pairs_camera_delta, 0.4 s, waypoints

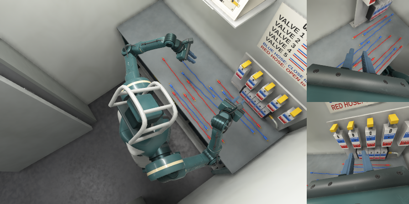R 439 -8 1055, 67 -49 56, 72 62 -31, 22. L 246 -259 1263, 74 40 55, -27 91 -30, 23. Base. Camera 1393, -12 -34 -93

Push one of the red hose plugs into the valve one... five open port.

L: position x=+31 y=+133 z=+13 rotation rx=+3.3 ry=+2.6 rz=+13.3 | base forward=+0 left=+0 turn_left=+0.0
